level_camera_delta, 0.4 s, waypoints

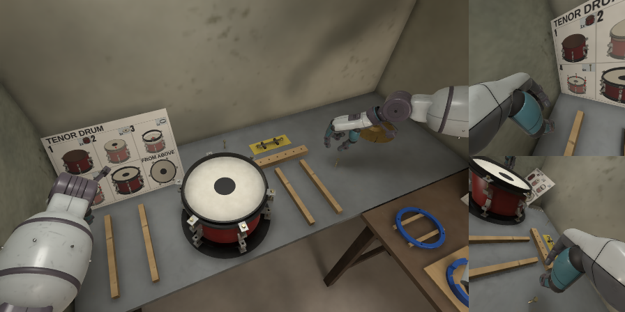R 386 731 701, -7 100 3, -93 -8 37, 12, tips 21 36 153, 23 81 155, 8 54 93. L -476 732 396, 0 100 0, 95 0 -31, 32, tips 22 -32 153, 30 -84 155, 6 -84 154. Base. Camera 877, 0 75 66, 100 0 0

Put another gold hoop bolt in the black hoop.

R547539514500500499501t500500500i499500500m500500500 L501502500500500500499t500500500i500499500m500500500 B500500500
